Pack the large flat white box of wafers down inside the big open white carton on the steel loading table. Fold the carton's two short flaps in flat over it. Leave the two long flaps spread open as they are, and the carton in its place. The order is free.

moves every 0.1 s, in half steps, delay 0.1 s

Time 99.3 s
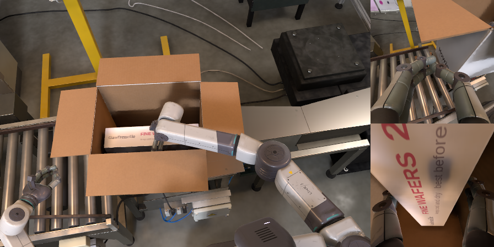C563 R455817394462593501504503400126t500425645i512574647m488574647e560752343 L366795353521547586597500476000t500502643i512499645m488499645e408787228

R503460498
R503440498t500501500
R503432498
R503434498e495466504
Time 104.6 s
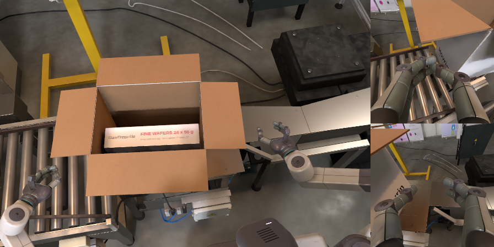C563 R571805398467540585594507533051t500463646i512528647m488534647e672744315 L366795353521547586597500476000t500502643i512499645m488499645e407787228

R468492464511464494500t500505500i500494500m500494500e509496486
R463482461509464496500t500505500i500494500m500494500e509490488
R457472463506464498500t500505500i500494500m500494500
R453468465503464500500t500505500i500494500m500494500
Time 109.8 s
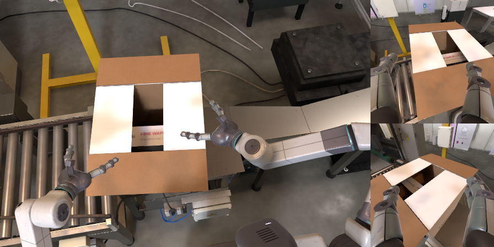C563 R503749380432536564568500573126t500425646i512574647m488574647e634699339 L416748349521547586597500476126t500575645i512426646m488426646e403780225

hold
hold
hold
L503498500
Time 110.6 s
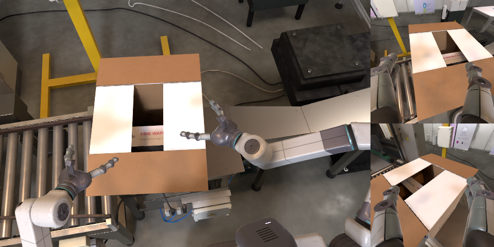C563 R502749380432536564568500573126t500425646i512574647m488574647e634699339 L416749349521547586597500476126t500575645i512426646m488426646e403779225

hold
hold
hold
hold
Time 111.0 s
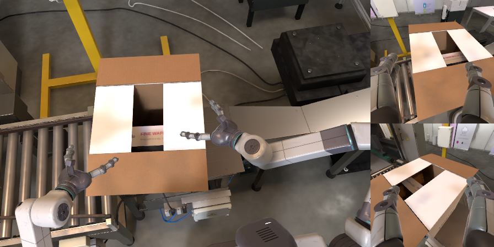C563 R503749380432536564568500573126t500425646i512574647m488574647e634699339 L416748349521547586597500476126t500575645i512426646m488426646e403780225

hold
hold
hold
hold
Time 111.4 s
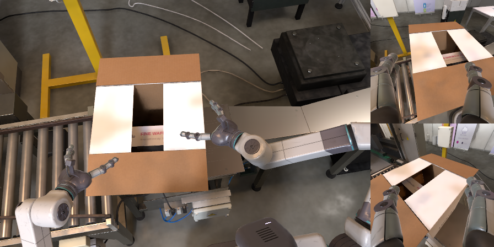C563 R502749380432536564568500573126t500425646i512574647m488574647e634699339 L416748349521547586597500476126t500575645i512426646m488426646e403780225

done
